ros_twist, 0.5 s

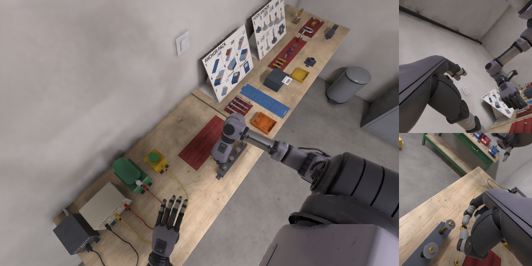R 280 -327 929, -3 1 -100, -14 99 1, 2, tips 16 32 109, 22 55 110, 5 45 65, -12 42 58, -28 39 52. L 275 -42 1079, 31 -85 -43, -15 40 -90, 96, tips 15 12 123, 26 -105 124, 5 -106 125, -16 -106 122, -40 -102 103. Base. Head -52 63. Camera 199 -49 1754, 28 -36 -89, -78 -62 0

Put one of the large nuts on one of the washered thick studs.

right_twist: {linear: {x: -0.035, y: 0.012, z: -0.034}, angular: {x: 0.00, y: 0.01, z: 0.58}}
right_gripper: {position: 0.000}
right_thumb: {thumb_x: 0.000, thumb_y: 0.000, thumb_z: 0.000}
right_index: {index_x: 0.000, index_y: 0.000, index_z: 0.000}
right_middle: {middle_x: 0.000, middle_y: 0.000, middle_z: 0.000}
right_ring: {ring_x: 0.000, ring_y: 0.000, ring_z: 0.000}
right_little: {little_x: 0.000, little_y: 0.000, little_z: 0.000}
left_twist: {linear: {x: 0.000, y: 0.000, z: 0.000}, angular: {x: 0.00, y: 0.00, z: 0.00}}
left_gripper: {position: 0.096}
left_thumb: {thumb_x: 0.000, thumb_y: 0.000, thumb_z: 0.000}
left_index: {index_x: 0.000, index_y: 0.000, index_z: 0.000}
left_middle: {middle_x: 0.000, middle_y: 0.000, middle_z: 0.000}
left_ring: {ring_x: 0.000, ring_y: 0.000, ring_z: 0.000}
left_little: {little_x: 0.000, little_y: 0.000, little_z: 0.000}
cmd_vel: {linear: {x: 0.000, y: 0.000}, angular: {z: 0.000}}
head: {pan: 0.00, tilt: 0.00}
